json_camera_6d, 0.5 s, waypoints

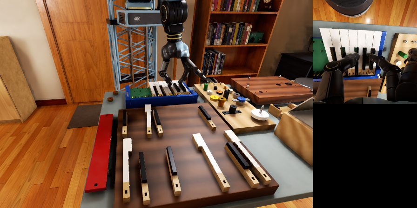R 88 -108 763, 8 84 53, 98 -16 10, 27, tips 0 -27 176, 30 120 161, 0 23 177, -30 121 160. Camera 337, 1 -86 -51
{"arm": {"position": [0.088, -0.108, 0.763], "rotation": [-0.174, -0.509, 0.843, 0.981, -0.163, 0.103], "gripper": 0.027, "thumb": [0.000, -0.027, 0.176], "index": [0.030, 0.120, 0.161], "middle": [0.000, 0.023, 0.177], "ring": [-0.030, 0.121, 0.160]}}

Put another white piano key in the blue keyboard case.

{"arm": {"position": [0.094, -0.103, 0.709], "rotation": [-0.174, -0.510, 0.843, 0.981, -0.163, 0.104], "gripper": 0.030, "thumb": [0.000, -0.027, 0.176], "index": [0.030, 0.126, 0.156], "middle": [0.000, 0.026, 0.178], "ring": [-0.030, 0.124, 0.157]}}
